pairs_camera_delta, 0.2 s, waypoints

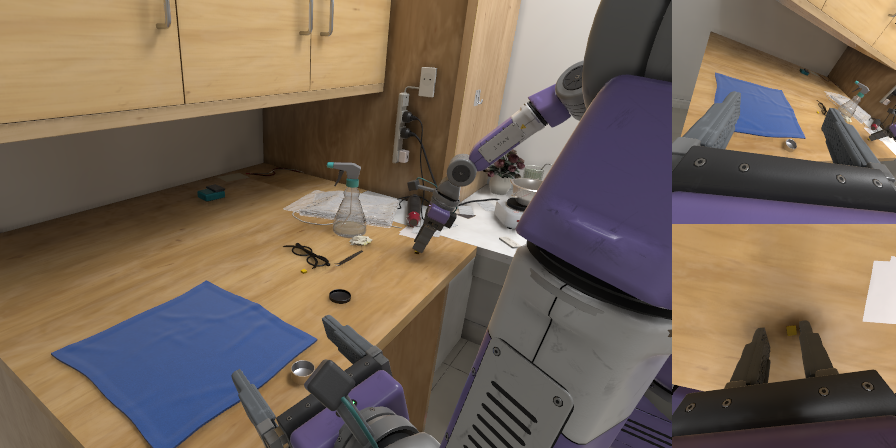R 222 51 1156, -37 81 45, 25 -37 89, 36. L -45 135 438, -54 -29 79, 81 -42 41, 94. Camera 1279, 4 -92 -40

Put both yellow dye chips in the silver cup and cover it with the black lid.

R: position x=-3 y=+0 z=+5 rotation rx=+0.2 ry=-0.9 rz=-0.3 | L: position x=+0 y=+0 z=+0
